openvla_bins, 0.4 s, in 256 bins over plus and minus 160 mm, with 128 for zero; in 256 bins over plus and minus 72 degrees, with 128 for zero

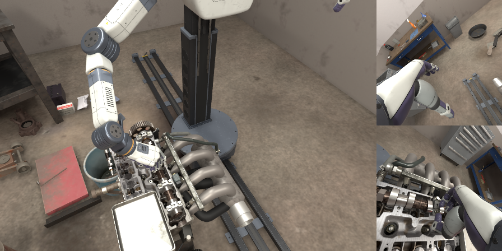R -132 145 858, 1 68 73, 100 -6 4, 7, tips 17 32 106, 18 63 108, 7 44 74, -10 40 66, -21 39 60. L 365 -230 500, 1 68 74, -44 -66 61, 96, tips 15 12 123, 21 -106 124, 4 -106 125, -13 -107 122, -28 -104 102. Base. Camera 1474, -1 -68 -74

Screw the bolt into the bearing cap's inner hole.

130 127 130 127 73 68 18 128 128 128 128 128 128 128 128 128 128 128 128 128 128 128 128 128 128 128 128 128 255 128 128 128 128 128 128 128 128 128 128 128 128 128 128 128 128 128 128
